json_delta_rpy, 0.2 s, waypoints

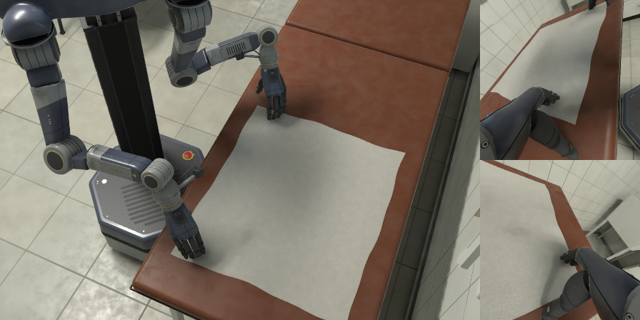R 525 40 718, -10 12 -99, 99 11 -9, 96, tips 15 -12 123, 21 106 124, 4 106 126, -13 107 122, -28 105 102. L 138 427 718, -8 -11 -99, -100 1 8, 96, tips 15 12 123, 21 -106 124, 4 -106 126, -13 -107 122, -28 -104 102. Camera 1214 -85 2073, -53 21 -82, 36 93 0

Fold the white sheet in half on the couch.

{"right": {"position": {"x": -0.4, "y": -0.5, "z": -4.2}, "rotation": {"roll": -0.2, "pitch": 1.0, "yaw": -0.1}, "thumb": {"thumb_x": 0.0, "thumb_y": -0.1, "thumb_z": 0.0}, "index": {"index_x": -0.1, "index_y": 0.2, "index_z": 0.3}, "middle": {"middle_x": -1.0, "middle_y": 3.1, "middle_z": 0.4}, "little": {"little_x": 0.0, "little_y": 0.2, "little_z": 0.1}}, "left": {"position": {"x": 0.2, "y": -0.6, "z": -4.0}, "rotation": {"roll": -0.4, "pitch": 1.3, "yaw": 0.0}, "middle": {"middle_x": -1.0, "middle_y": -3.9, "middle_z": -0.9}}}
